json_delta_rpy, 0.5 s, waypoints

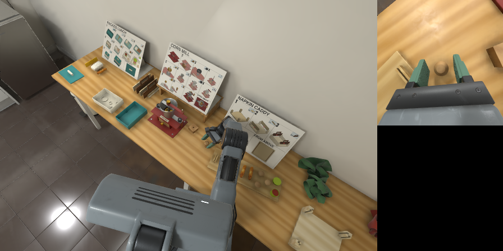R 511 86 55, -45 52 -73, 76 65 0, 54. Base. Camera -52 133 1121, 52 7 -85, 22 -97 5

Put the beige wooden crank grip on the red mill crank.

{"arm": {"position": {"x": -0.2, "y": 0.0, "z": -10.5}, "rotation": {"roll": 0.0, "pitch": -0.1, "yaw": -0.1}, "grip": 0.15}}
